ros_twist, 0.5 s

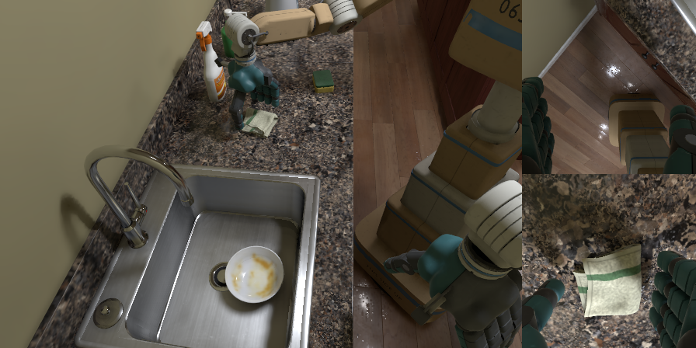R 540 -500 933, -1 -1 -100, -93 -36 1, 119, tips 0 -74 181, 43 72 184, 14 72 184, -14 72 184, -43 72 184. L 651 242 1036, 0 0 -100, 0 -100 0, 156, tips 0 97 180, 43 -93 183, 14 -93 183, -14 -93 183, -43 -93 183. Camera 974 258 1650, -32 -56 -77, -81 58 -8

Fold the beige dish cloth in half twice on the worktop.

right_twist: {linear: {x: 0.013, y: 0.013, z: 0.007}, angular: {x: 0.00, y: 0.02, z: -0.40}}
right_gripper: {position: 0.112}
right_thumb: {thumb_x: 0.000, thumb_y: 0.011, thumb_z: 0.000}
right_index: {index_x: 0.000, index_y: -0.012, index_z: 0.000}
right_middle: {middle_x: 0.000, middle_y: -0.012, middle_z: 0.000}
right_ring: {ring_x: 0.000, ring_y: -0.012, ring_z: 0.000}
right_little: {little_x: 0.000, little_y: -0.012, little_z: 0.000}
left_twist: {linear: {x: 0.000, y: 0.000, z: 0.000}, angular: {x: 0.00, y: 0.00, z: 0.00}}
left_gripper: {position: 0.156}
left_thumb: {thumb_x: 0.000, thumb_y: 0.000, thumb_z: 0.000}
left_index: {index_x: 0.000, index_y: 0.000, index_z: 0.000}
left_middle: {middle_x: 0.000, middle_y: 0.000, middle_z: 0.000}
left_ring: {ring_x: 0.000, ring_y: 0.000, ring_z: 0.000}
left_little: {little_x: 0.000, little_y: 0.000, little_z: 0.000}
